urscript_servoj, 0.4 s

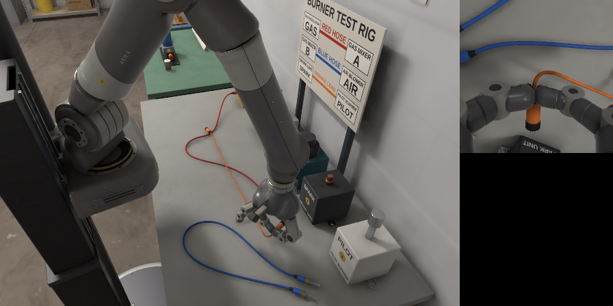R joints 50 33 14 126 -27 29 -132, 391 -255 98, -3 0 -100, -26 97 1, 0, tips 0 -13 158, 30 95 176, 0 7 160, -30 94 176. Torso joints 880. Base. Camera 60 -673 804, 34 69 -64, 89 -46 -2
servoj([0.8657, 0.5726, 0.2442, 2.1935, -0.4777, 0.5069, -2.2978])
rq_move(255)
set_thumb([0.000, -0.013, 0.158])
set_index([0.030, 0.095, 0.176])
set_middle([0.000, 0.007, 0.160])
set_ring([-0.030, 0.094, 0.176])
set_torso([0.880])
set_base([0.000, 0.000, 0.0000])

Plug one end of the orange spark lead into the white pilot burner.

servoj([0.9143, 0.6845, 0.1726, 1.9637, -0.4281, 0.6225, -2.2453])
set_thumb([0.000, 0.004, 0.147])
set_index([0.030, 0.096, 0.176])
set_middle([0.000, -0.020, 0.141])
set_base([0.000, 0.000, -0.0002])
